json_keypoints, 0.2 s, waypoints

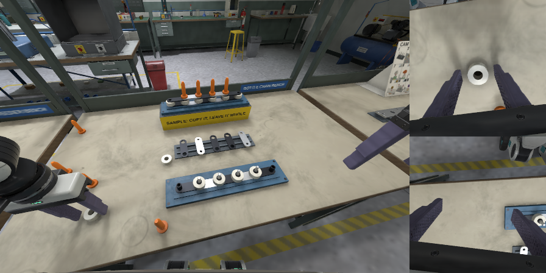R 315 -389 198, 0 0 -100, 0 100 0, 128. L 261 325 24, 0 0 -100, -21 98 0, 59. Base. Camera 150 0 451, 69 0 -72, 0 -100 0
{"right": {"points": [315.1, -389.5, 318.3, 315.1, -463.4, 198.3, 315.1, -315.4, 198.4]}, "left": {"points": [261.8, 325.4, 144.3, 253.1, 364.0, 24.4, 269.6, 286.8, 24.3]}, "base": [0.0, 0.0, 0.000]}

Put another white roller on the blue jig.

{"left": {"points": [262.3, 325.4, 138.8, 257.5, 348.7, 18.8, 267.2, 301.8, 18.8]}, "base": [0.0, 0.1, 0.000]}
